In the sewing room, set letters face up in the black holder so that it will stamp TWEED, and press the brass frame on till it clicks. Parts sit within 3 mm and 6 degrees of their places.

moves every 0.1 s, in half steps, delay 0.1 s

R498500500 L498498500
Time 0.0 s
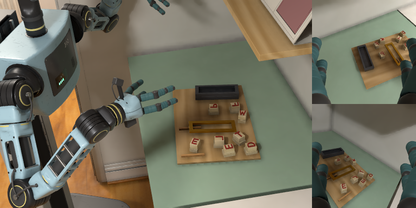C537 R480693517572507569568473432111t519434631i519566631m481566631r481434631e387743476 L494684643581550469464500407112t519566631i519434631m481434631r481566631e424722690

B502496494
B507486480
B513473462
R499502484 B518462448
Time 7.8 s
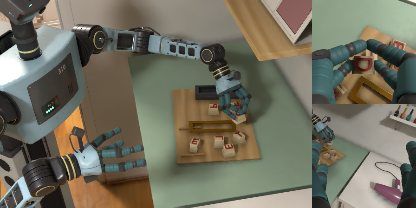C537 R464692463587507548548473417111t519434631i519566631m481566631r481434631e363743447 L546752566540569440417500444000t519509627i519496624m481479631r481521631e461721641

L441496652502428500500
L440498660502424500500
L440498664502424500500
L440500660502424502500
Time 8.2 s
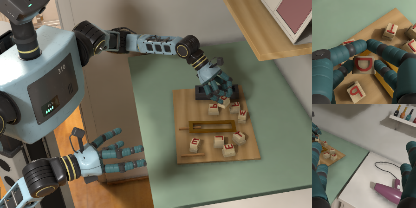C537 R464692463587507548548473417111t519434631i519566631m481566631r481434631e363743447 L537752590560569459445499417000t519509627i519496624m481479631r481521631e438727648

L443504650502428502500
L445514630502438502500e407522479
L452526606502450500500e423516479
L461536573502468500500
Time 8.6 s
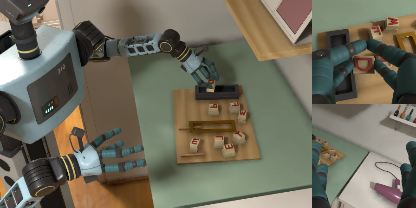C537 R464692463587507548548473417111t519434631i519566631m481566631r481434631e363743447 L528752615571569486481499402000t519509627i519496624m481479631r481521631e419733646

L472540543
L483530521
hold
L496506504
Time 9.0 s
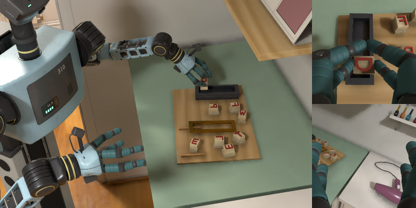C537 R464692463587507548548473417111t519434631i519566631m481566631r481434631e363743447 L523758624572569496495499400000t519509627i519496624m481479631r481521631e410734643

hold
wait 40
L498500500
L498504502
L496508504502498500500
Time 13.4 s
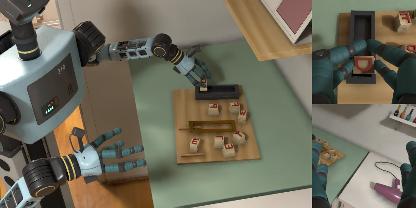C537 R464693463587507548548473416111t519434631i519566631m481566631r481434631e363743447 L523759625572569496495500400000t519509627i519496624m481479631r481521631e410734643

L496512506
L494512506
L494514506
L494514504
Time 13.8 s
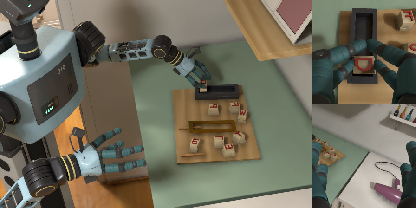C537 R464693463587507548548473416111t519434631i519566631m481566631r481434631e363743447 L523760625572569497496500400000t519509627i519496624m481479631r481521631e409735642

L496514502
L496512500
L496512500
L494512500
